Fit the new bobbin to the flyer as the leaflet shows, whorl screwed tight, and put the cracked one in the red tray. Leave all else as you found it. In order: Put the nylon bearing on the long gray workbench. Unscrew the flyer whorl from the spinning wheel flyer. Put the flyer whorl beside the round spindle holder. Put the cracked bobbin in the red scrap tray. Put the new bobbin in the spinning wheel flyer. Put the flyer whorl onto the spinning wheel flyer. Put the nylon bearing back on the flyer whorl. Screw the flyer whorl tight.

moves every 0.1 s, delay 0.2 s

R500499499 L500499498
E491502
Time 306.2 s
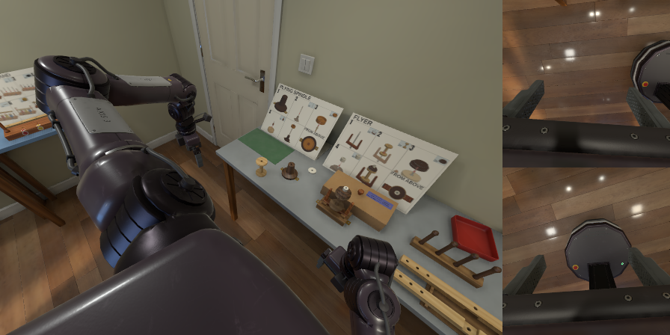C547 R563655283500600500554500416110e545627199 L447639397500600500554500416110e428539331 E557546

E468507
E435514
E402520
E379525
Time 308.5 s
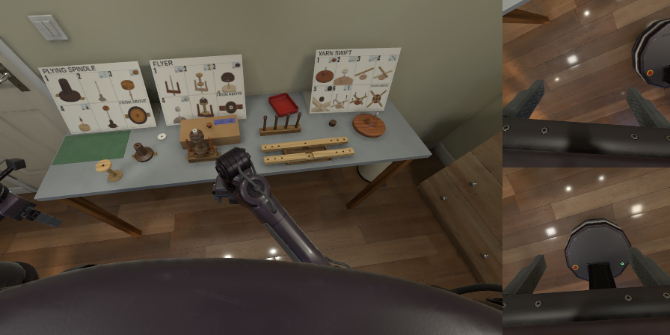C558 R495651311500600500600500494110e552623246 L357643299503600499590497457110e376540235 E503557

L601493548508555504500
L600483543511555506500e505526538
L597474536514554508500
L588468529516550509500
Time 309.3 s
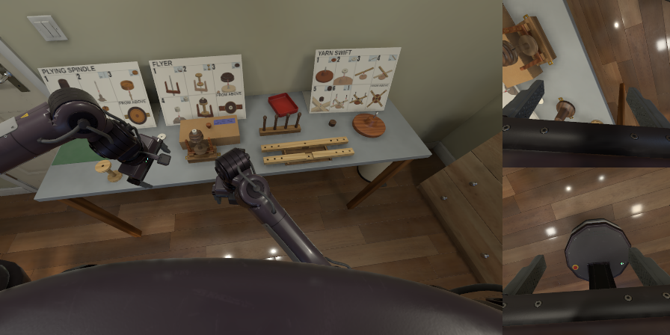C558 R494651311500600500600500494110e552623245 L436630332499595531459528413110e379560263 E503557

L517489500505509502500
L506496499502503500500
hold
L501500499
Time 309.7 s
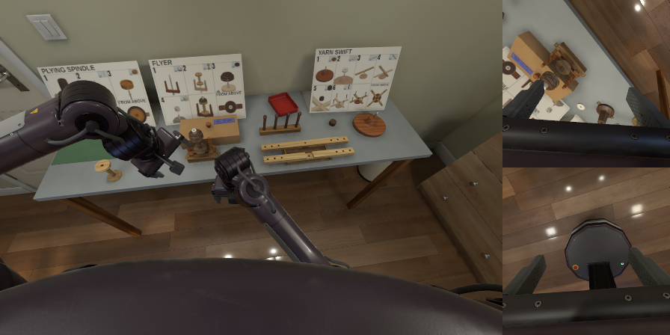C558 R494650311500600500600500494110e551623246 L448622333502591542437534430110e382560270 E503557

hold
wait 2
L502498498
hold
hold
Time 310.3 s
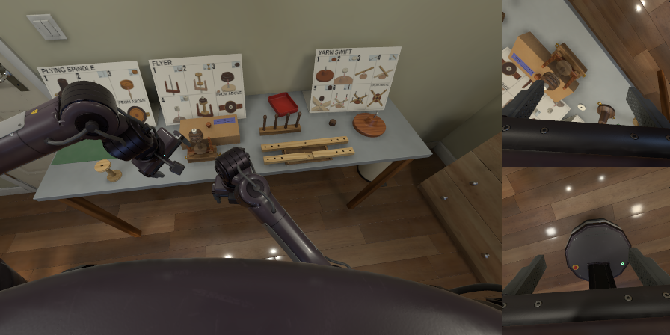C558 R494650311500600500600500494110e552623246 L448622334503591542437534430110e382560270 E503557

L502499498
hold
R501499499 L501499499500501501500
R500498500503500502500 L501499499501510505500e500495500
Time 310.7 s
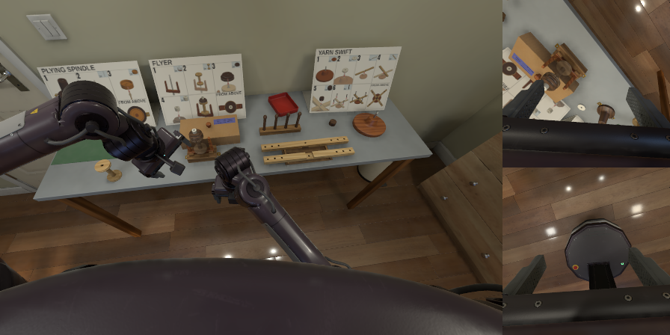C558 R494650311500600500600500494110e552623246 L448622333503591542437534430110e382560270 E503557

R500498501506500505500 L501499499501522510500
R500498502511500509500 L501499498501534516500
R499496503515500512500 L501499498501543521500
R499494504517500514500 L501498499501547522500e500496501
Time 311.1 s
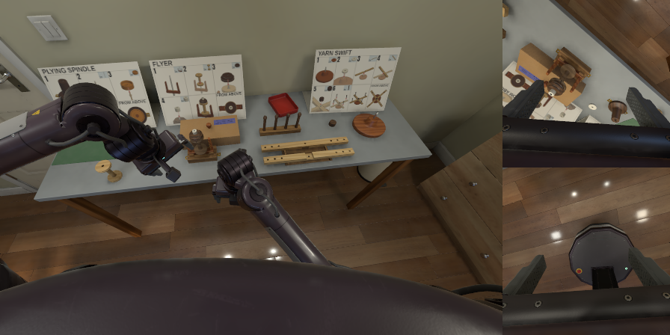C558 R494651311495600506600506494110e553623244 L448623333503591542419527448110e382559270 E503557

R499494505518500514500 L501499499501547522500
R499495503512500509500 L500499499501532515500
R500497500505500503500
R500499500501500501500 L500499500500502501500
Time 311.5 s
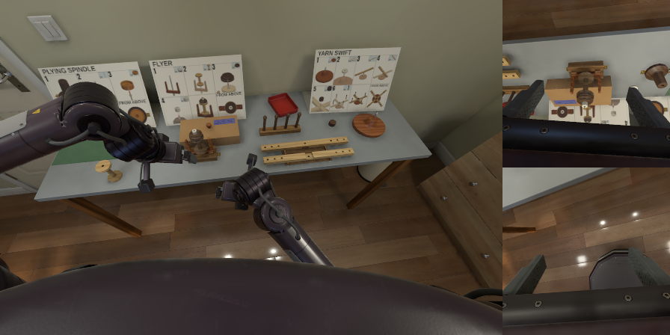C558 R493649314476592530597526498110e563625233 L448623333502591542401497512110e382558271 E503557

hold
R501499500503500502500 L502500498499508503464
R501497502510500508500e521500493 L502503496497527512500
R500494503515500513500e535497492 L501508495495543518500e503494507
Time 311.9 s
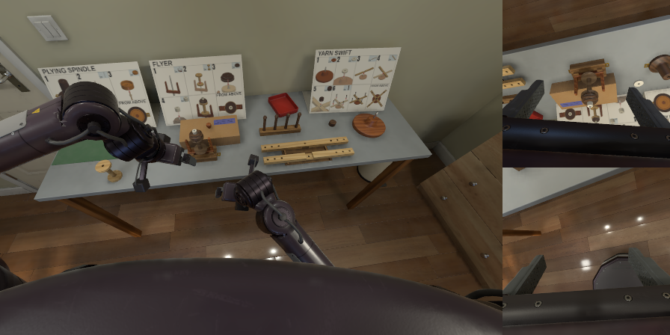C558 R493648314474591533596528499110e565625231 L448623333502591542402494519110e382558270 E503557

R500492503515500515500 L501513493491550519500e504485511
R500490503509500513500 L501515492489549517500e506481515
R500490503498499510500 L500514493489542512500
R501491502490499507500 L498511494490535509500e507490514
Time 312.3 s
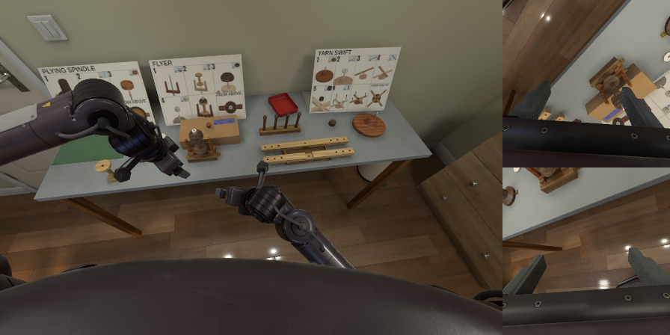C558 R492645316460577549590544506110e577623229 L448627331502595530438478575086e383555274 E503557

R503495500489500505500e421496483 L498510494491530507500e509487515
R503498499493500502500e459498502 L500505497495518504500
Re499503515
Re517504520
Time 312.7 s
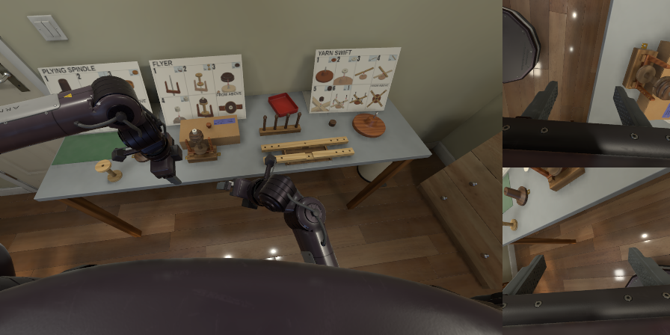C558 R493642317451577541585553501110e554623217 L447632329501599516482484597074e387549280 E503557

Re522504521
Re524503523
Re525501525
Re527499526
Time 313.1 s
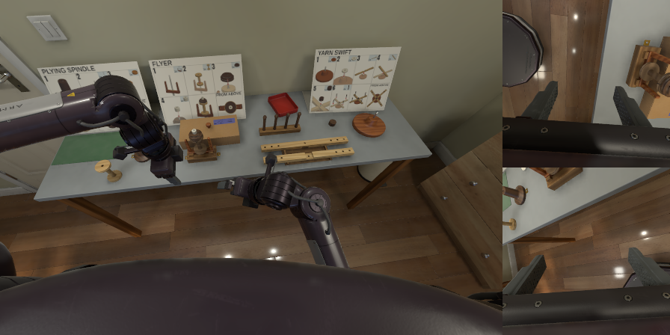C558 R493642317451578539585553500110e558624224 L447632329501599515487486598074e387549280 E503557

Re529497527
Re529494527 L501499499
Re529492528
Re529489530
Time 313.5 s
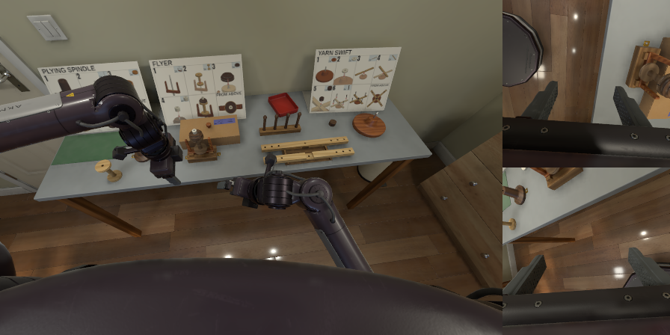C558 R493642317452578539585553500110e572624235 L447632329501599515486485598074e387549280 E503557

Re528487530
Re527484530
R501499499e525482529
Re523480529
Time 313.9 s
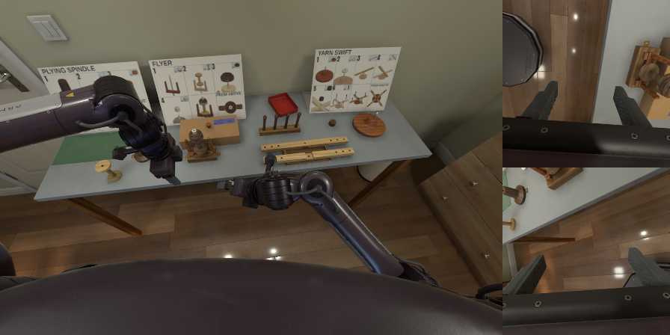C558 R493642317452578539585553500110e585619247 L447632329501599515486485598074e387549280 E503557

Re521478529
Re518477528
Re516476526
Re514475526
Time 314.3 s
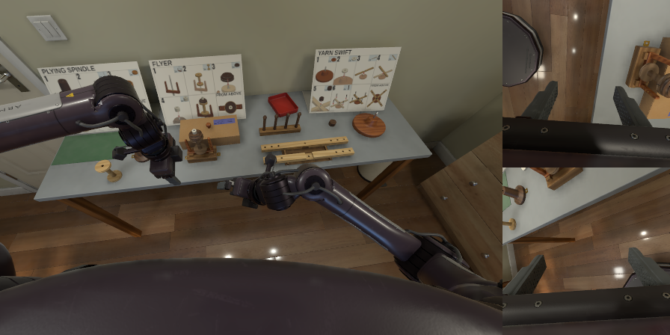C558 R493642317452578539585553500110e595610260 L447632329501599515486485598074e387549280 E503557

Re512474525
Re510473524
Re508472523
Re506472523
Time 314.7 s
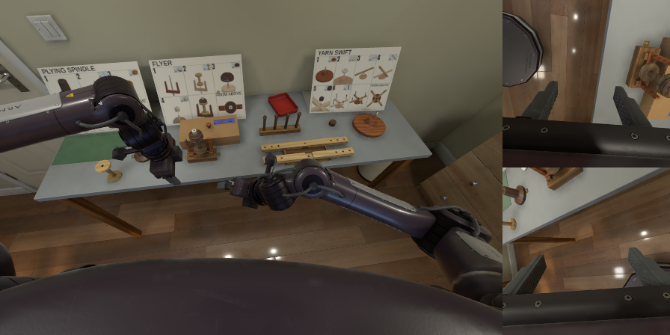C558 R493642317452578539585553500110e602599271 L447632329501599515486485598074e387549280 E503557

Re504471522
Re502470521
R501499499499499501460e500471519 L501500498500503500500
R503496499492498502460e501476514 L501505495495521502500e506494508
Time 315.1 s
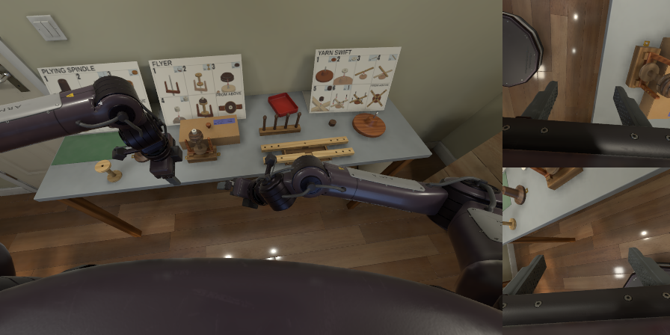C558 R493642317451578539585553500110e604587280 L447632329501599515486485598074e387549280 E503557

R505492501485496502460 L501511493490541505500e512488516
R507491502484492497500 L501510495491544505500e513486517
R509493502485488492460 L501506496493536502500
R508495501487486489460 L500502497496521501500
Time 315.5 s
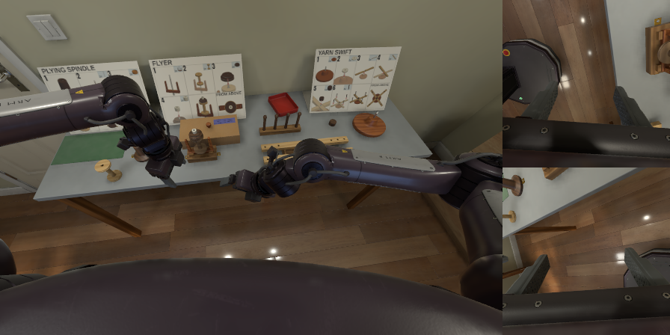C558 R495640318449582525584554496092e605576287 L447635327500600505527495596074e389545283 E503557

R508497499488485487473
R508495500488485487500e469476523
R509494500488485487500e467470522
R511496502493488486500e466468519
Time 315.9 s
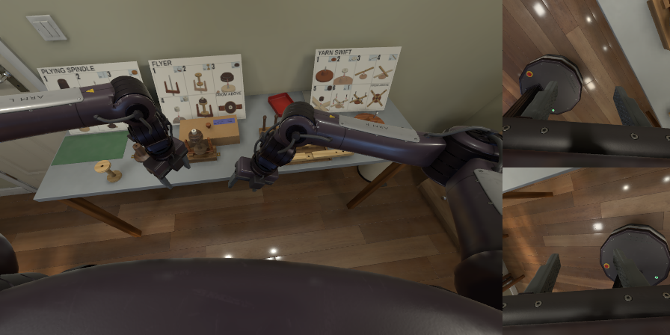C559 R498638318461592498592539506068e596569295 L447637326500600500551500586074e391544285 E503557

R512497504499491485500e467469515
R512498506506495485500e472467511
R512499507511499485500e475467507
R510499506511500488500e478474504
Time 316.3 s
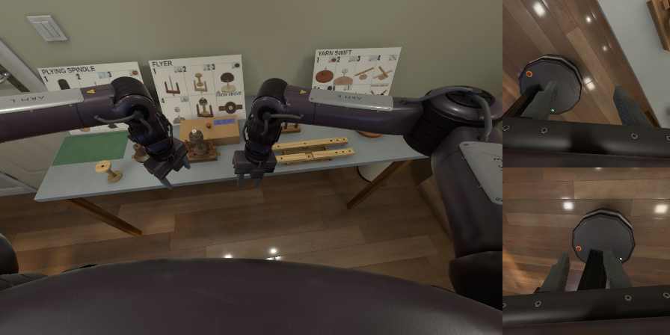C559 R503637320483598486596519519044e583556303 L447638326500600500551500586074e392544285 E503557

R507499505508500492500
R504500502504500496500e490492501
hold
hold
